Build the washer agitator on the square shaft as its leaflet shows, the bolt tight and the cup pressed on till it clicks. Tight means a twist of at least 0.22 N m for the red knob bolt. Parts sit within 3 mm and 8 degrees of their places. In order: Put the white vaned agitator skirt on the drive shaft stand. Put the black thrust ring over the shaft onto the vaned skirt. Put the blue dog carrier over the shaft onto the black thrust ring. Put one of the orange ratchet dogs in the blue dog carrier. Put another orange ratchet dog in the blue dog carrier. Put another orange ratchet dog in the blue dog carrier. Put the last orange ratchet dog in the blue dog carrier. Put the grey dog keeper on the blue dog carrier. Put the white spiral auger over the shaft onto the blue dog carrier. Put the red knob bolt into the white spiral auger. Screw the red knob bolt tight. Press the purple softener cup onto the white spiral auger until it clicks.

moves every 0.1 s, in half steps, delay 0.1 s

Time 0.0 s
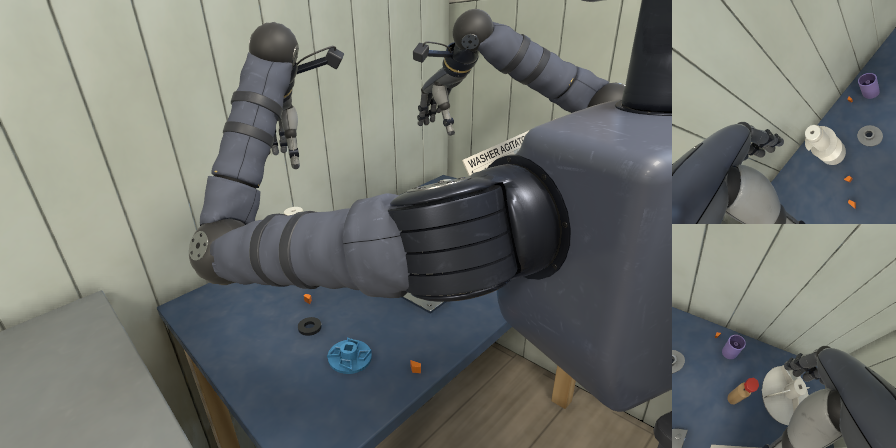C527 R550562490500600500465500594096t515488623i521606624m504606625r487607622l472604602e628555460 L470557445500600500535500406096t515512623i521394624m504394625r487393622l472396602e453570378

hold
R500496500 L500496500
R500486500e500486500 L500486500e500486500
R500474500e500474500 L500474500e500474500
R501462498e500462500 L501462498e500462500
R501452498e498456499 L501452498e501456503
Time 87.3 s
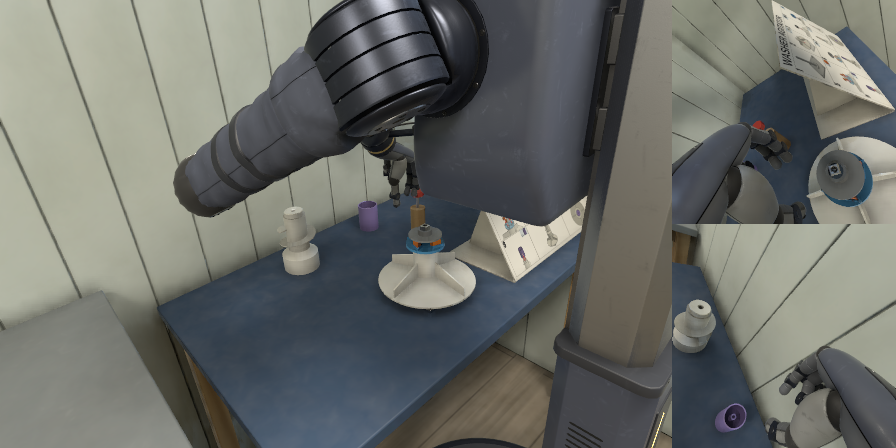C527 R516566529500600500403500524017t515525624i515570625m506543574r490540566l478539560e616525502 L522588461500600500440500420047t515484625i524422626m506422625r490459563l478460557e446547391

L406476541500512500500t500503500i500497500m500497500r500500502
L404484542500510500500t500503500i500497500m500497500r500500502l501500501
L404490545500510500500t500503500i500497500m500497500r500501501
L403494546500512500500t500503500i500497500m500497500r500501501l500500501
L403498546500512500500t500503500i500497500m500497500l500501501
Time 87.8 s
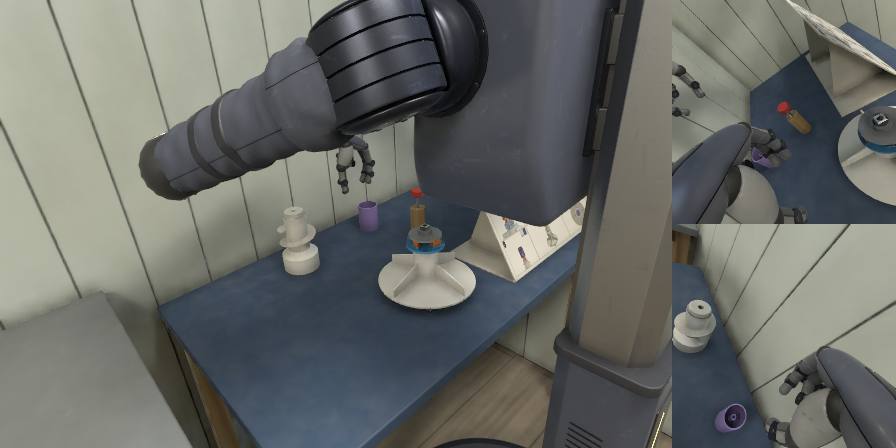C527 R516566529500600500403500524017t515525624i515570625m506543574r490540566l478539560e616525502 L497584473500600500432500427055t515488625i524418626m506418625r490460566l479460558e441539387

L403502546501512502500t500504500i500497500m500497500
L406506544501512502500
L407514542500512500500t500503500i500497500m500497500
L407524539500510500500
L413532537501508502500t500502500
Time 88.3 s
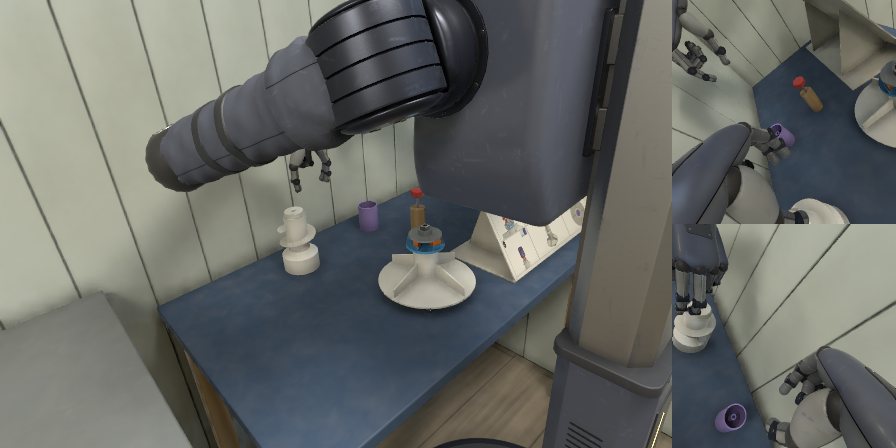C527 R516566529500600500403500524017t515525624i515570625m506543574r490540566l478539560e616525502 L471587484501600500425501434064t515493625i524414626m506414625r490460566l478461559e443539392

L435546529500508503500
L459556519
L481556508e520512517
L496544501501500502500
L502524499
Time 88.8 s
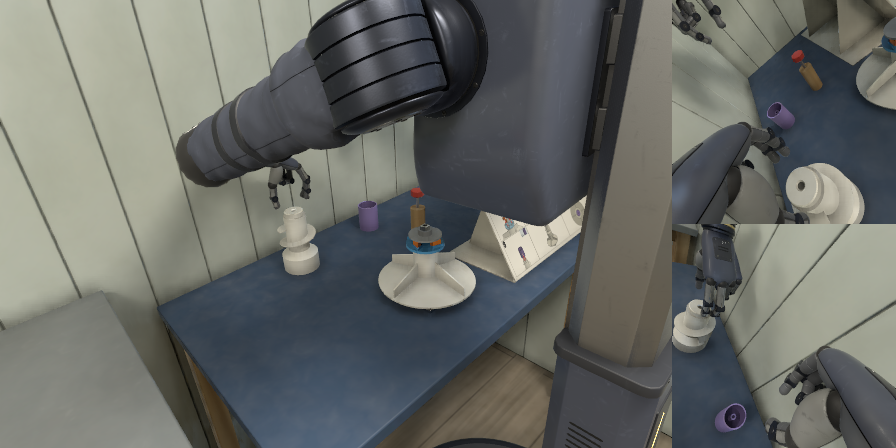C527 R516566529500600500403500524017t515525624i515570625m506543574r490540566l478539560e616525502 L461600489500600500422500437065t515494625i524413626m506413625r490460566l478461559e450541399

hold
L500500500
hold
L500502500
L500512500
L500522500
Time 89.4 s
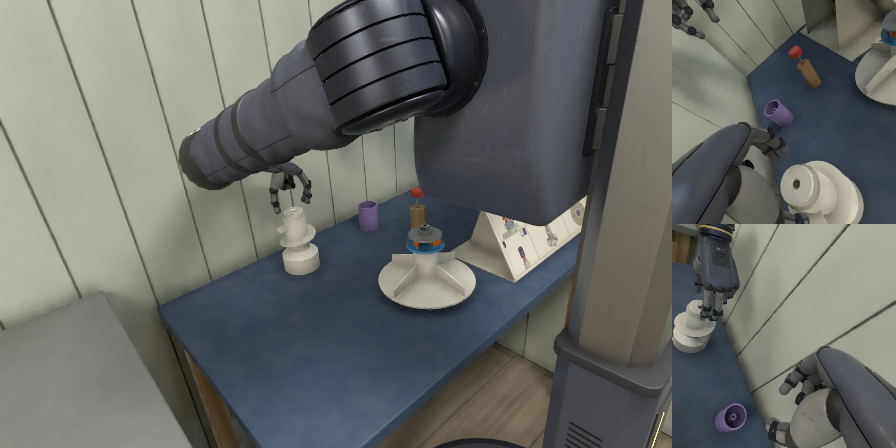C527 R516566529500600500403500524017t515525624i515570625m506543574r490540566l478539560e616525502 L461602489500600500422500437065t515494625i524413626m506413625r490460566l478461559e450542399

L503526500
L503524500t500496500i500503500m500504500
L500524500i500504500m500505500
L500522500t500496500m500505500
L500514500t500496500i500504500m500505500
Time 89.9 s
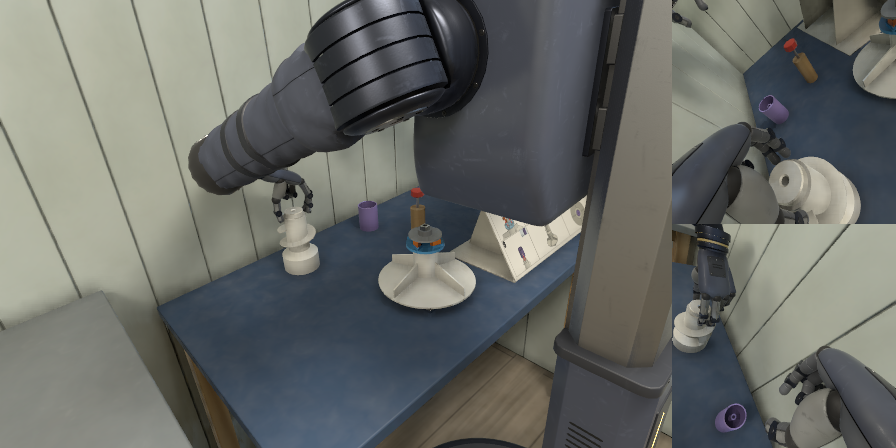C527 R516566529500600500403500524017t515525624i515570625m506543574r490540566l478539560e616525502 L461608489500600500422500437058t515490625i524417626m506418625r490460566l478461559e453545400

Lt500496500i500505500m500505500
Lt500496500m500505500
Lt500501500i500505500m500505500
Li500505500m501500500
Lt500499500i500501500m500501500
Lt501489499i499503499m500504499r500500499l500500499
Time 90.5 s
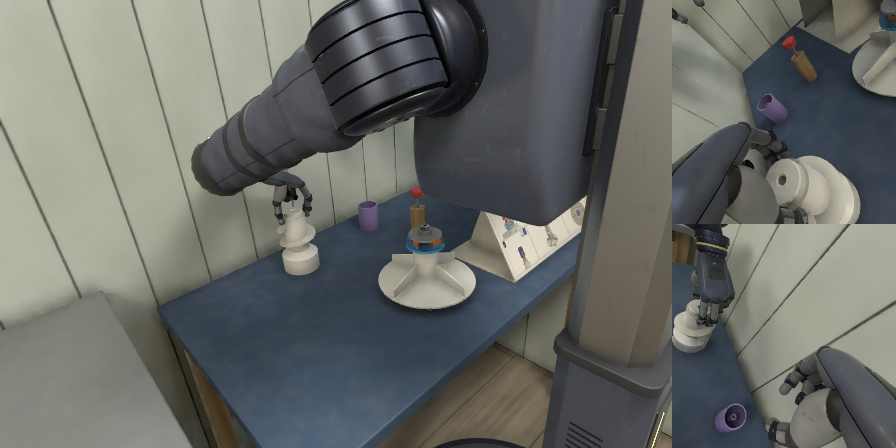C527 R516566529500600500403500524017t515525624i515570625m506543574r490540566l478539560e616525502 L462609489500600500422500437052t515490625i524423626m507422626r490460566l478461559e453545400

Lt501480498i499506499m500508498r500500497l501500497
Lt502476496i499510498m500510497
R500492500e503488500 L500492500m500510497r500500497
R500480500e500476500 L500478500t501477496i499512498m499512497r500500497l501499498e497478500
R500466500e500464500 L502464499l501499498e497462500
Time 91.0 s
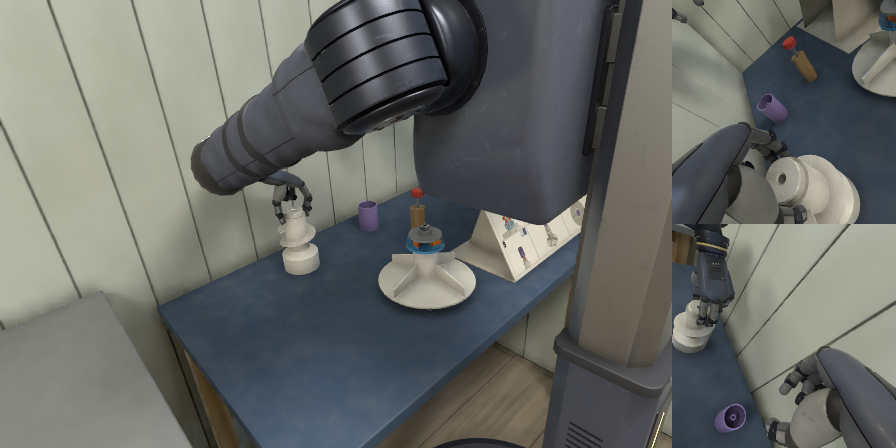C527 R516563529500600500403500524017t515525624i515570625m506543574r490540566l478539560e616523502 L461606489500600500422500437048t515486624i524422625m506423625r490460562l479460556e453544400

R500454497e498456501 L502452499r500500497l500500498e497454500
R500444497e498454501 L502442499m500512497r500500497l500500498e496452498
R500446497e498454501 L500444500e496452498
R500454500e500456500 L500452500r500499497l500499498e497456500
R500460500e500460500 L499458498e500460500
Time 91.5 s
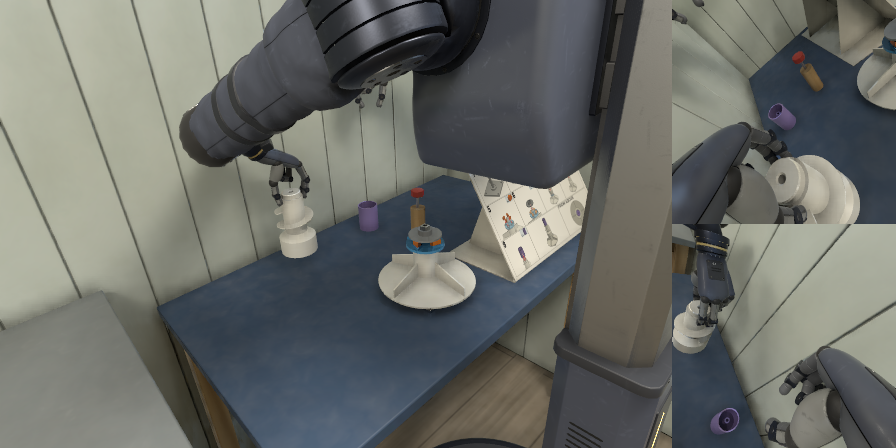C527 R516551529500600500403500524017t515525624i515570625m506543574r490540566l478539560e616511502 L462594489500600500422500437048t515486624i524423625m506423625r490460559l479460553e452531400

R500460500e500460500 L499458498e500458500
R502458499e500458500 L502458499r499499499l500499499e501458502
R502456499e500456500 L502454499e500456500
R502456499e500456500 L502454499e500456500
R500456500e500456500 L500454500r500499499e500454500
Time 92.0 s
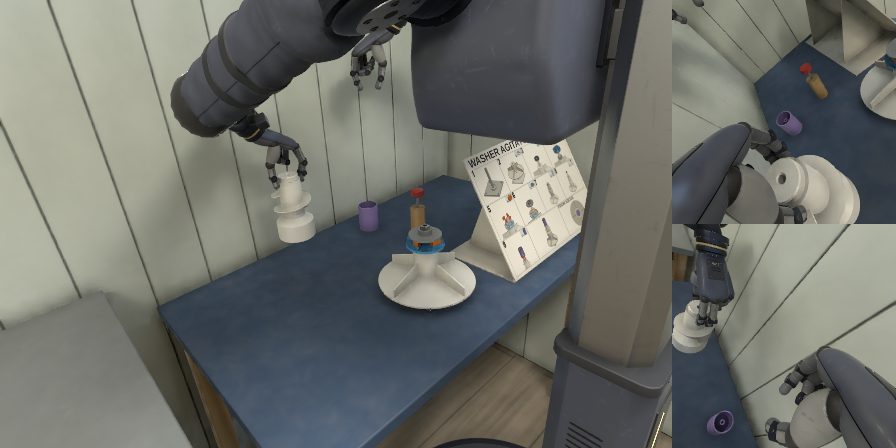C527 R516539529500600500403500524017t515525624i515570625m506543574r490540566l478539560e616499502 L462583489500600500422500437048t515486624i524423625m506423625r490459557l478459551e452520400

R500456500e500456500 L500454500e500454500
R499460498e500456500 L500458500e501456502
R500470497e500460500 L499468498e505462503
R502484499 L502484499e504478505
hold
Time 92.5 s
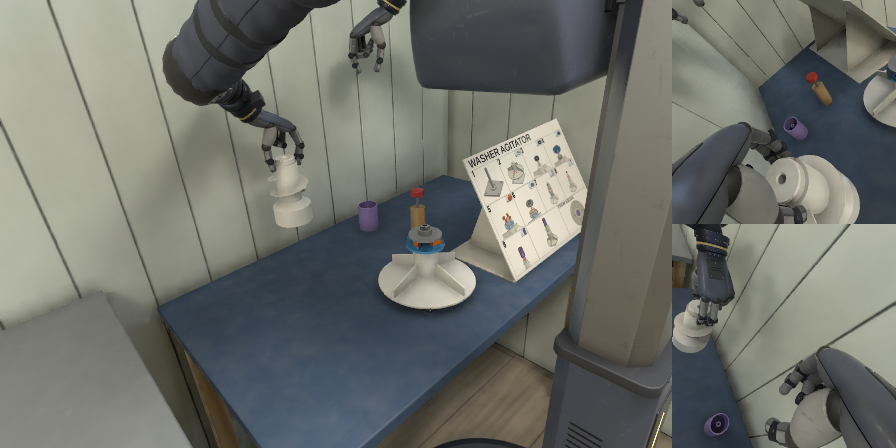C527 R516531529500600500403500524017t515525624i515570625m506543574r490540566l478539560e616489502 L462574488500600500422500437048t515486624i524423625m506423625r490458556l478459551e453510400

L500498500
hold
hold
L503496497
L521494490500498500500
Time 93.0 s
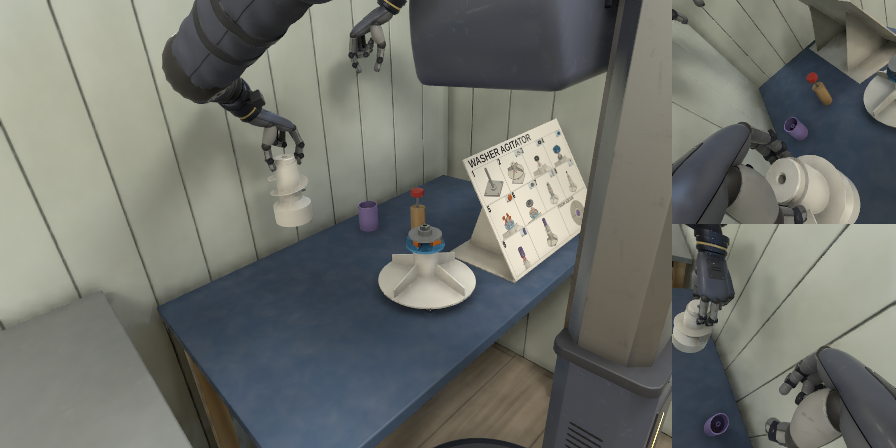C527 R516531529500600500403500524017t515525624i515570625m506543574r490540566l478539560e616490502 L462574489500600500422500437048t515486624i524423625m506423625r490458556l478459551e453510400

L541492481500496500500
L561484469500492500500
L578476462500486500500
L590470458500484500500
L597466454502482499500
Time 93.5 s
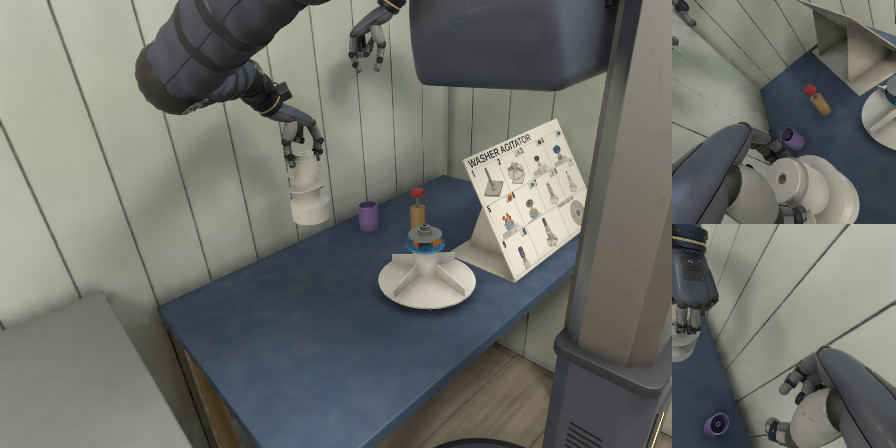C527 R516531529500600500403500524017t515525624i515570625m506543574r490540566l478539560e616490502 L478570481499600500428499430048t515486624i524423625m506423625r490458556l478459551e446512389

L599464455500480497500e479490476
L600466457499478498500
R500498500 L598466458499478498500
L600468454499478498500
L600470454499478498500
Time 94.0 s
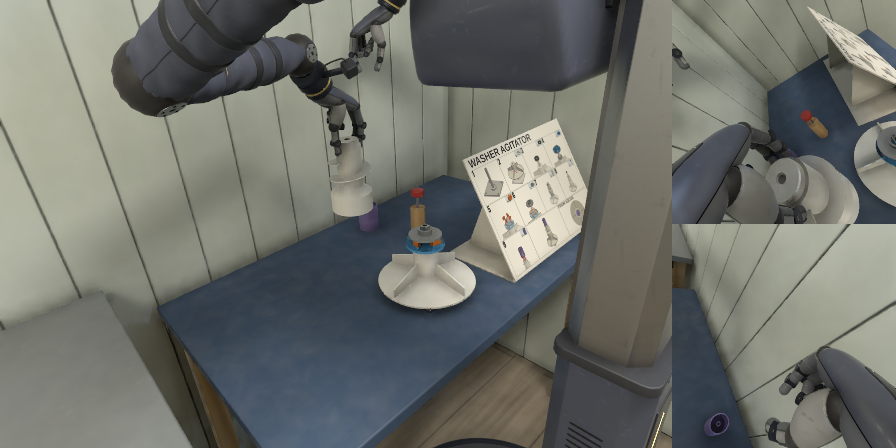C527 R516531529500600500403500524017t515525624i515570625m506543574r490540566l478539560e616490502 L505561469500600500443500418048t515486624i524423625m506423625r490458556l478459551e443512386

L599474455499478498500
L599478455500478500500
L600486454500480500500
L593500458500484500500
L578516465499486498500
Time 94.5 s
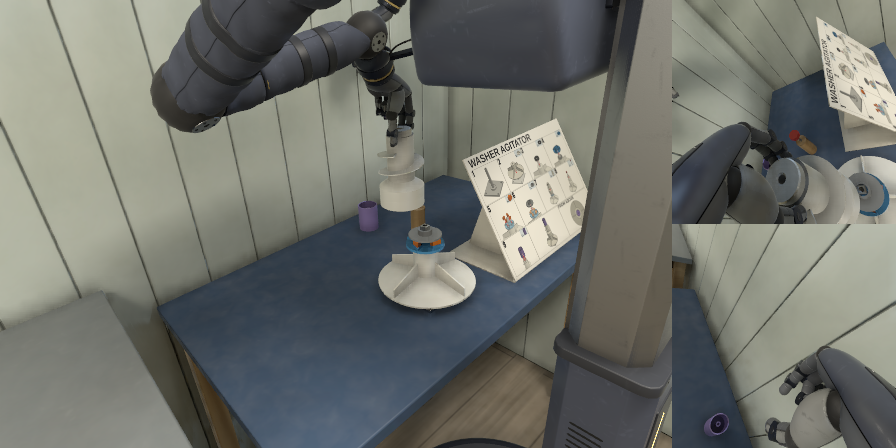C527 R516531529500600500403500524017t515525624i515570625m506543574r490540566l478539560e616490502 L531557458500600500459500409048t515486624i524423625m506423625r490458556l478459551e453520392

L550530476500490500500
L525540486500494500500
L509538495
L502530499
L499516498500500500500
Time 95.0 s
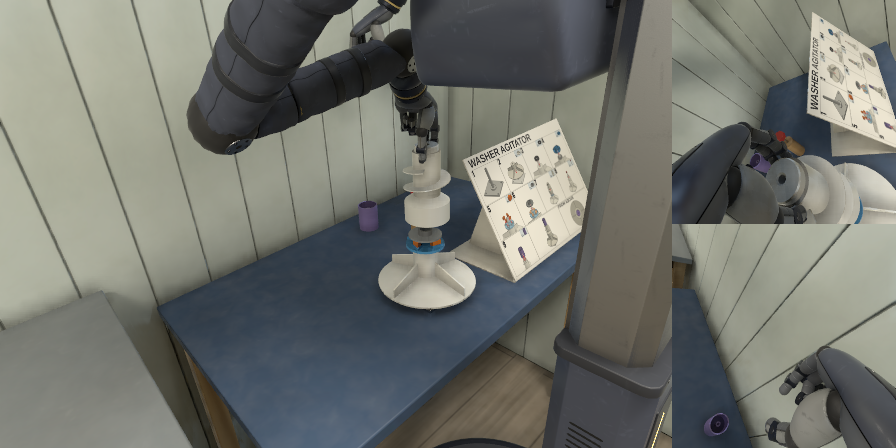C527 R516530529500600500403500524017t515525624i515570625m506543574r490540566l478539560e616490502 L538566455500600500464500407048t515486624i524423625m506423625r490458556l478459551e459528392

L499506498t500478496r500499499
hold
hold
L497508500500498500500e499498498
L493520501500496500500e499504493
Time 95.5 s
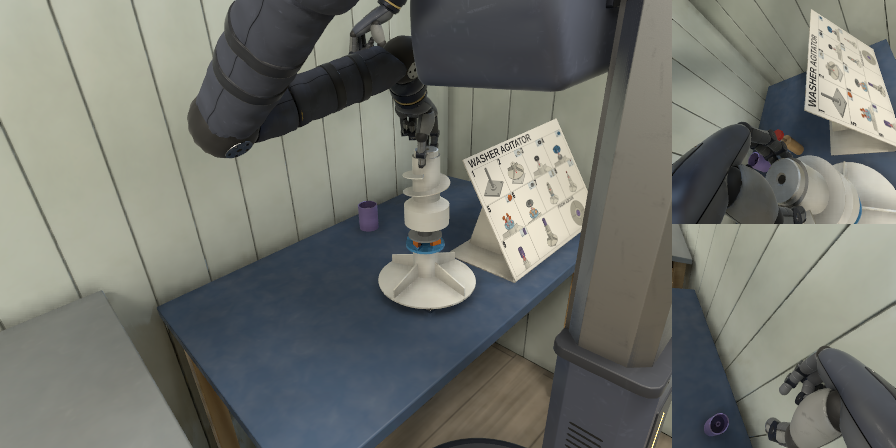C527 R516530529500600500403500524017t515525624i515570625m506543574r490540566l478539560e616489502 L538568455500600500465500406048t514487624i524423625m506423625r490457556l478459551e459528391

L493530501500496500500e501510489
L496534501e502512487
L500534500e504512489
L502530499e505512490
L502518499e502508493
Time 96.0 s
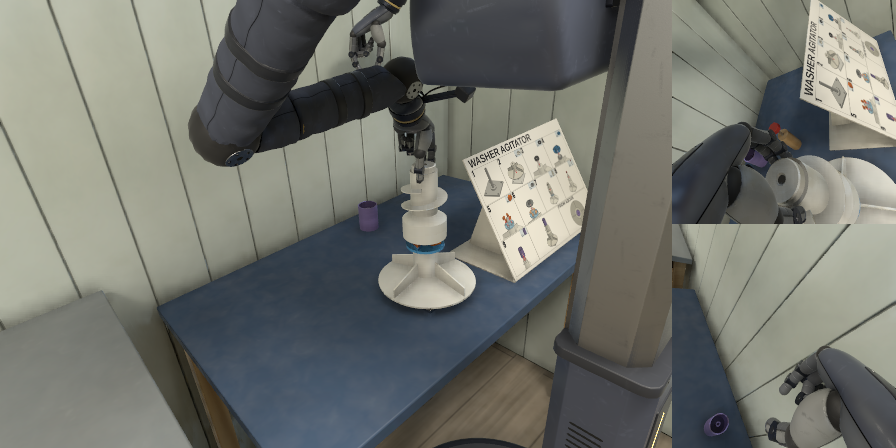C527 R516531529500600500403500524017t515525624i515570625m506543574r490540566l478539560e616490502 L537578455500600500466500406048t514487624i524423625m506423625r490457556l478459551e460531388

Le499502498
hold
hold
L499500498
L499502498502498499500
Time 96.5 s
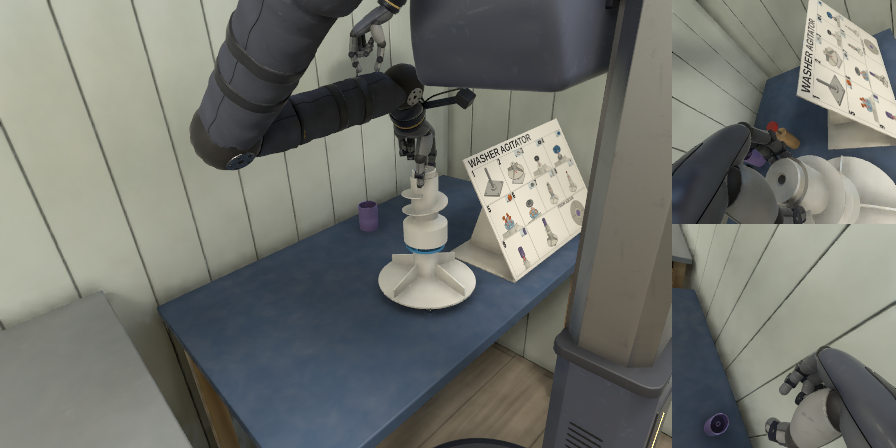C527 R516530529500600500403500524017t515525624i515570625m506543574r490540566l478539560e616490502 L537578455500600500466500406048t514487624i524423625m506423625r490457556l478459551e460531388

L500504497502494499500t502477496
L502502499500494500500
L502502499500504500500
L500502500500514500500i498512498m500512497
L498504501500508500500t502478496i499512498m500512497
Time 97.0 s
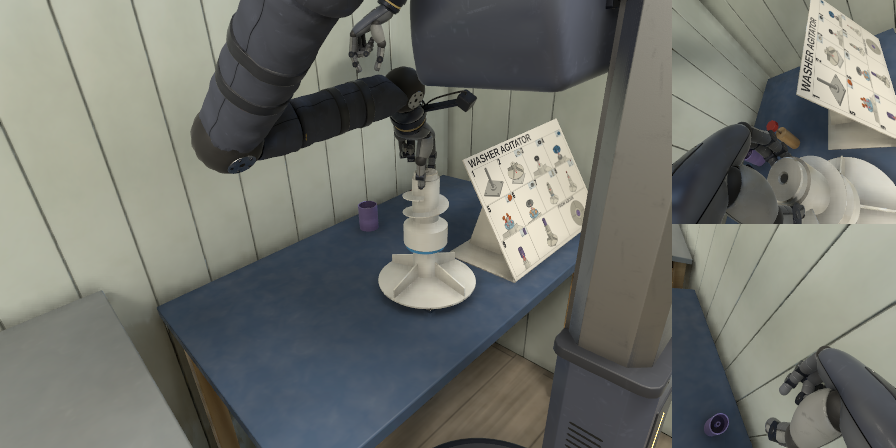C527 R516530529500600500403500524017t515525624i515569625m506543574r490540566l478539560e616490502 L537579455501600501464501407042t514482624i524425625m506426625r490457555l478459551e460532387

L499506498500496500500
hold
Li498513498
hold
hold
L497506497498504501500t503478496
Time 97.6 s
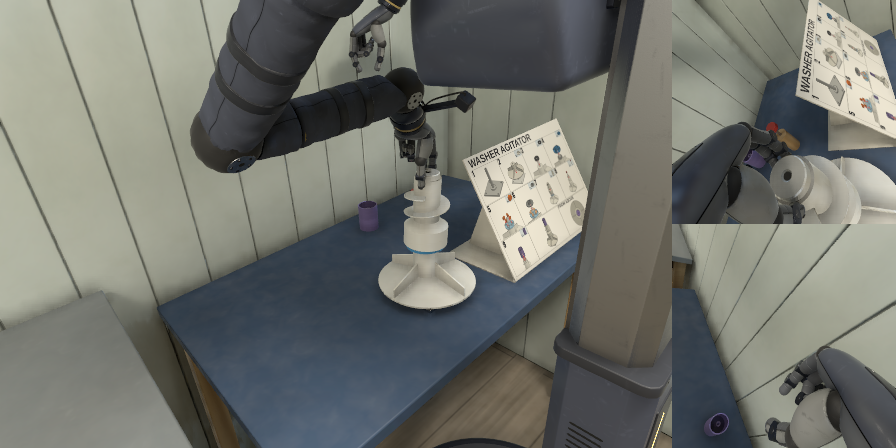C527 R516530529500600500403500524017t515525624i515569625m506543574r490540566l478539560e616490502 L537579455501600501466501406043t514483624i525424626m506426625r490457555l478459551e461532387

L497506497498508501500
L496504498498510501500
L496504498500512500500
hold
Lt499476495i498516497m500510497
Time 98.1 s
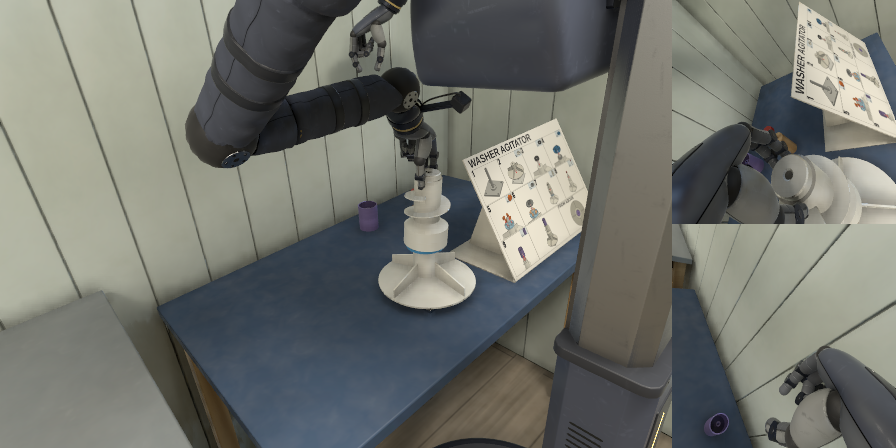C527 R516531529500600500403500524017t515525624i515569625m506543574r490540566l478539560e616490502 L537579455501600501459501409045t518485625i525422626m506427625r490457555l478459551e459530388

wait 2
L497502497t497476495
L495500497
hold
L497500497
hold
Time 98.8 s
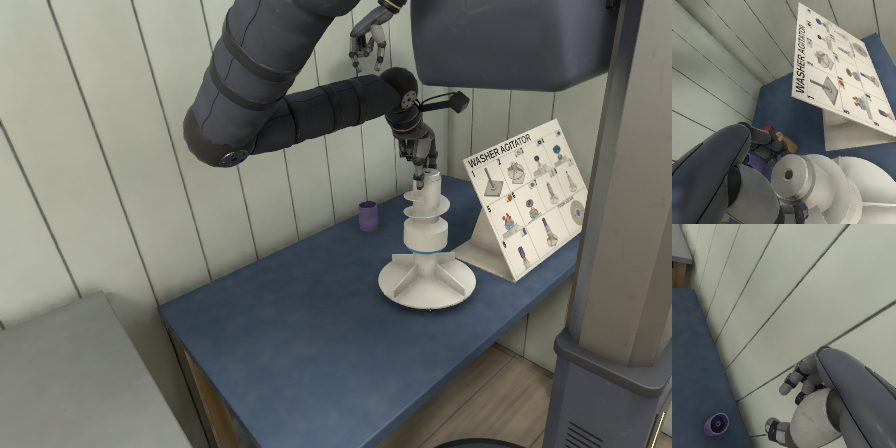C527 R516531529500600500403500524017t515525624i515569625m506543574r490540566l478539560e616490502 L536579455500600501459501409043t517483625i525423626m505427625r490457555l478459551e459530387

hold
L499500496498490501500
L499502496498480501500
L499502496500478500500
L497502497500480500500e512512495
hold
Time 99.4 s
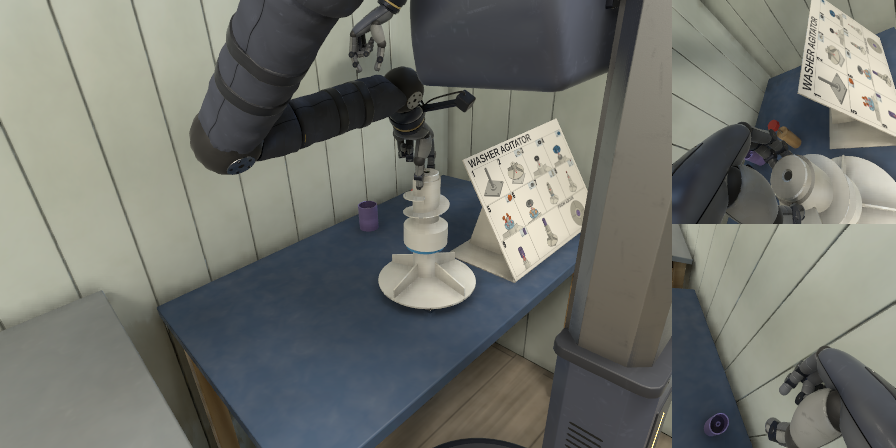C527 R516530529500600500403500524017t515525624i515569625m506543574r490540566l478539560e616490502 L536579455500600501471501404045t513484624i525422626m505427625r490457555l478459551e461533386

L499502498498496501500
hold
hold
L497502500499512498500t504476495i497517497
L497502500499524498500
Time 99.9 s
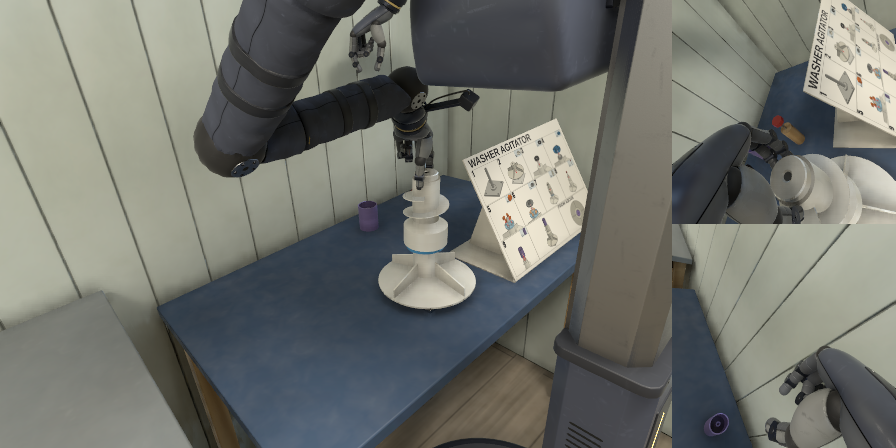C527 R516531529500600500403500524017t515525624i515569625m506543574r490540566l478539560e616490502 L536579455500600501474501404045t512485624i526422626m505427625r490457555l478459551e461533386

L494502500500528500500
L496502501498528501500
L496502501498524501500
L497500500500520500500t498476495i497518497m501508498
L499500498500512500500
